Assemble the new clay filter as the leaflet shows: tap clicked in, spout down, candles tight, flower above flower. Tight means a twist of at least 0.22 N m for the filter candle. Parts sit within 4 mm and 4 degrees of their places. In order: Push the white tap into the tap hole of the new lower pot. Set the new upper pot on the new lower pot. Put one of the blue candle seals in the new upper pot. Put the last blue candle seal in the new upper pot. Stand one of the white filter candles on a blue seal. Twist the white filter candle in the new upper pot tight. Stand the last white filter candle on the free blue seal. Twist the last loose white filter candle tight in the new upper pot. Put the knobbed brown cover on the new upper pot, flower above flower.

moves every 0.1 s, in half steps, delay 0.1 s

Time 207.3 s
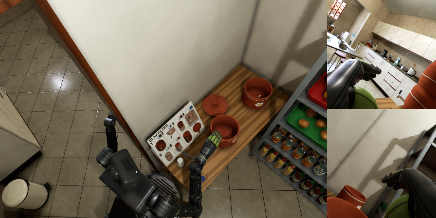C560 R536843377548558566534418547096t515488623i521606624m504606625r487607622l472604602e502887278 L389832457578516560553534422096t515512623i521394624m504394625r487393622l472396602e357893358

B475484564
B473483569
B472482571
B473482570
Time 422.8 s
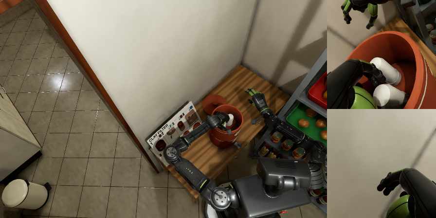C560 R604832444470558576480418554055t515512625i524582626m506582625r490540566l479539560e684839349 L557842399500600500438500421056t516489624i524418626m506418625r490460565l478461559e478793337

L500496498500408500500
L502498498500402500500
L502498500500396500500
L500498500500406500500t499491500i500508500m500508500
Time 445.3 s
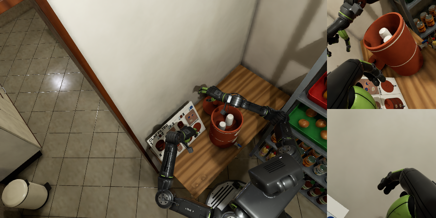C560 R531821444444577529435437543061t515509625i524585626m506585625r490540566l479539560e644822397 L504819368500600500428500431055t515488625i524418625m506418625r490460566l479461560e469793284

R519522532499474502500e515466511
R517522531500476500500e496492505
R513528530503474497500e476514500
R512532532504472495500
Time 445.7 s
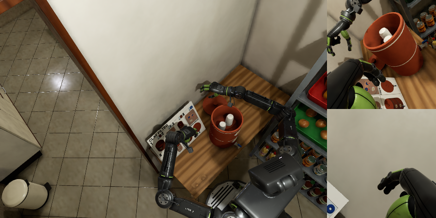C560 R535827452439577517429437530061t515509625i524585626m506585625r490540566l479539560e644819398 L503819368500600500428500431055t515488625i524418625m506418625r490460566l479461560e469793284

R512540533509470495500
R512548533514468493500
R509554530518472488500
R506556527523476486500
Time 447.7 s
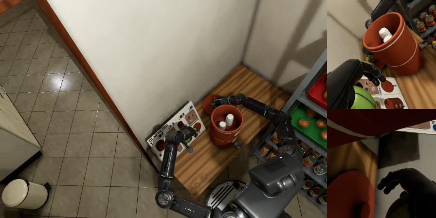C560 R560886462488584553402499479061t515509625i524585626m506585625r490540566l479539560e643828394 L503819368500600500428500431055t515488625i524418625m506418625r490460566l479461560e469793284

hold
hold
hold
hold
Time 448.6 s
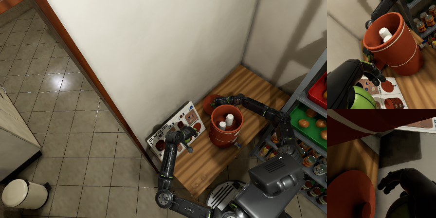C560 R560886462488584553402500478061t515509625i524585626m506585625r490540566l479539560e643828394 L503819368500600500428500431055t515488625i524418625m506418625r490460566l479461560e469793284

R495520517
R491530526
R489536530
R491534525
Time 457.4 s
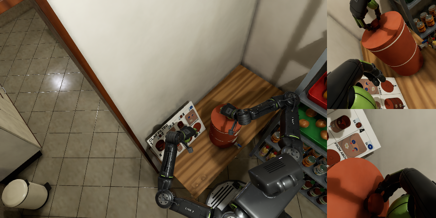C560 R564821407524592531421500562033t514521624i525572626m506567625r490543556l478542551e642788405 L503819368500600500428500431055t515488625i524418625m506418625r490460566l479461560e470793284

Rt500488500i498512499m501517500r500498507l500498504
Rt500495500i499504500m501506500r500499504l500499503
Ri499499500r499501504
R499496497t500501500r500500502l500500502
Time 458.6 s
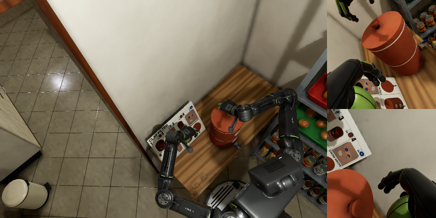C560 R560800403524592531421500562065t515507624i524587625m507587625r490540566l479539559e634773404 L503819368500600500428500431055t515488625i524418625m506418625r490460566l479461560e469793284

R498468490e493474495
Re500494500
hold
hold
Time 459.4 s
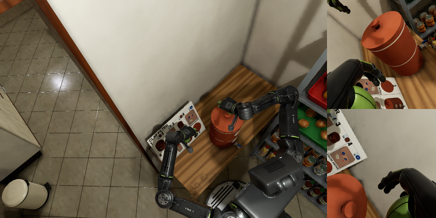C560 R560794401524592531421500562065t515507624i524587625m507587625r490540566l479539559e634769404 L503819368500600500428500431055t515488625i524418625m506418625r490460566l479461560e469793284

hold
hold
hold
hold
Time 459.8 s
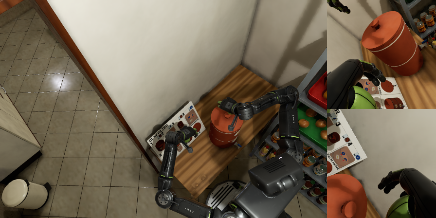C560 R560794401524592531421500562065t515507624i524587625m507587625r490540566l479539559e634769404 L503819368500600500428500431055t515488625i524418625m506418625r490460566l479461560e469793284

done
